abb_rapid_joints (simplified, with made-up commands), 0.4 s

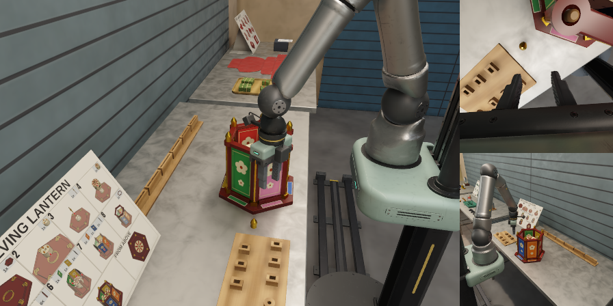R joints -41 21 -12 128 8 33 58, 376 197 980, 0 0 -100, -56 -83 0, 42. Torso joints 595. Base. Camera 323 952 1514, 18 -84 -52, -98 -20 0
MoveAbsJ [-40.9,20.6,-11.9,127.7,7.7,32.5,57.6], v10, fine, tool0;
g_MoveTo 41.8;
Set_torso [594.6];
Set_base [0.0,0.0,0.0];

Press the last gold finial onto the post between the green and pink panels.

MoveAbsJ [-43.1,32.9,-15.1,123.5,19.3,25.8,78.8], v200, fine, tool0;
Set_base [0.0,0.1,0.0];
